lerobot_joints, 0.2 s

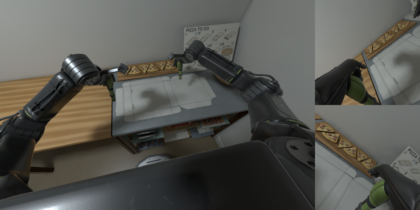R joints 61 44 -59 87 46 -68 39, 608 -251 959, 0 0 -100, 100 0 0, 96, tips 15 -12 123, 21 106 124, 4 101 125, -13 105 122, -28 104 102. L joints 58 34 -52 123 38 -106 62, 463 119 1040, 0 0 -100, -100 0 0, 72, tips 15 12 123, 16 -105 124, 6 -44 74, -10 -40 66, -22 -39 60. Torso joints 476. Base. Head -12 58. Camera 92 -15 1431, 52 -11 -85, -20 -98 0
{"right_j1.pos": 60.6, "right_j2.pos": 43.5, "right_j3.pos": -59.4, "right_j4.pos": 87.2, "right_j5.pos": 45.9, "right_j6.pos": -67.9, "right_j7.pos": 39.4, "right_grip.pos": 100, "right_thumb_x.pos": 15.0, "right_thumb_y.pos": -12.0, "right_thumb_z.pos": 123.1, "right_index_x.pos": 20.7, "right_index_y.pos": 105.7, "right_index_z.pos": 124.2, "right_middle_x.pos": 4.0, "right_middle_y.pos": 101.4, "right_middle_z.pos": 125.3, "right_ring_x.pos": -12.5, "right_ring_y.pos": 104.7, "right_ring_z.pos": 121.9, "right_little_x.pos": -28.1, "right_little_y.pos": 103.9, "right_little_z.pos": 102.5, "left_j1.pos": 57.8, "left_j2.pos": 33.6, "left_j3.pos": -52.0, "left_j4.pos": 123.1, "left_j5.pos": 38.3, "left_j6.pos": -105.5, "left_j7.pos": 62.1, "left_grip.pos": 75, "left_thumb_x.pos": 15.1, "left_thumb_y.pos": 12.3, "left_thumb_z.pos": 123.0, "left_index_x.pos": 15.6, "left_index_y.pos": -105.5, "left_index_z.pos": 123.8, "left_middle_x.pos": 5.9, "left_middle_y.pos": -43.8, "left_middle_z.pos": 74.3, "left_ring_x.pos": -10.0, "left_ring_y.pos": -39.6, "left_ring_z.pos": 65.8, "left_little_x.pos": -21.7, "left_little_y.pos": -39.2, "left_little_z.pos": 60.0, "t1.pos": 476.4, "forward.pos": 0.0, "left.pos": 0.0, "turn_left.pos": 0.0, "pan.pos": -11.7, "tilt.pos": 57.6}

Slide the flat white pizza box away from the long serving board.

{"right_j1.pos": 60.6, "right_j2.pos": 43.5, "right_j3.pos": -59.4, "right_j4.pos": 87.2, "right_j5.pos": 45.9, "right_j6.pos": -67.9, "right_j7.pos": 39.4, "right_grip.pos": 78, "right_thumb_x.pos": 14.9, "right_thumb_y.pos": -11.9, "right_thumb_z.pos": 123.1, "right_index_x.pos": 15.8, "right_index_y.pos": 105.7, "right_index_z.pos": 124.2, "right_middle_x.pos": 6.0, "right_middle_y.pos": 45.4, "right_middle_z.pos": 87.3, "right_ring_x.pos": -10.5, "right_ring_y.pos": 40.7, "right_ring_z.pos": 88.9, "right_little_x.pos": -22.1, "right_little_y.pos": 49.9, "right_little_z.pos": 98.5, "left_j1.pos": 57.8, "left_j2.pos": 33.6, "left_j3.pos": -52.0, "left_j4.pos": 123.1, "left_j5.pos": 38.3, "left_j6.pos": -105.5, "left_j7.pos": 62.1, "left_grip.pos": 75, "left_thumb_x.pos": 15.0, "left_thumb_y.pos": 12.0, "left_thumb_z.pos": 123.1, "left_index_x.pos": 15.5, "left_index_y.pos": -105.6, "left_index_z.pos": 124.0, "left_middle_x.pos": 5.9, "left_middle_y.pos": -43.1, "left_middle_z.pos": 74.6, "left_ring_x.pos": -10.1, "left_ring_y.pos": -39.7, "left_ring_z.pos": 66.4, "left_little_x.pos": -21.5, "left_little_y.pos": -39.2, "left_little_z.pos": 59.9, "t1.pos": 476.4, "forward.pos": 0.0, "left.pos": -0.1, "turn_left.pos": 0.0, "pan.pos": -11.6, "tilt.pos": 57.6}
